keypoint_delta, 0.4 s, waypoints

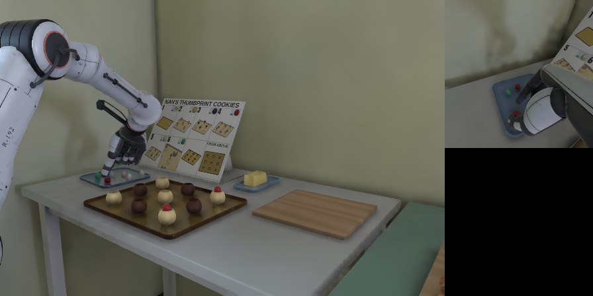R -382 291 1143, -50 87 -4, -8 0 100, 16, tips 21 40 177, 21 93 178, 9 62 105, -14 57 93, -30 55 84. Base. Camera 343, 0 19 98, 100 1 0

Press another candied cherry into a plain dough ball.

R501523500499501507500501494t500506500i500495500m499501500r500500500l500500500 B500500500
